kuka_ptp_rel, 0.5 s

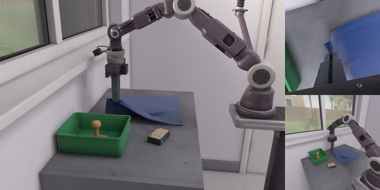R joints 12 48 23 72 -20 63 16, 616 -54 88, 2 -1 -100, -5 -100 1, 4. Camera 376 897 455, 13 -93 -34, -99 -14 0

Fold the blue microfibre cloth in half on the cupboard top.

PTP_REL {A1 8.78, A2 0.25, A3 4.33, A4 -14.21, A5 -2.23, A6 11.89, A7 -20.99}
GRIP(0.0)
